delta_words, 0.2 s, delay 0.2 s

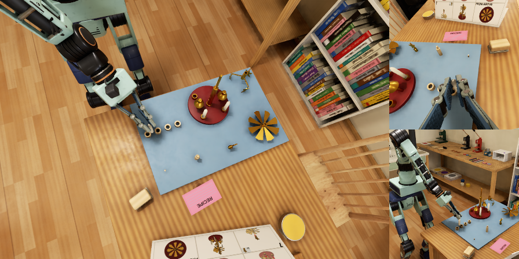R -96 584 182, 53 70 -48, -68 0 -74, 11. Base. Camera 701, 10 96 28, 99 -10 0

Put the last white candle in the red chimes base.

R right 73 up 10 away 47 tipaway 0 close 11
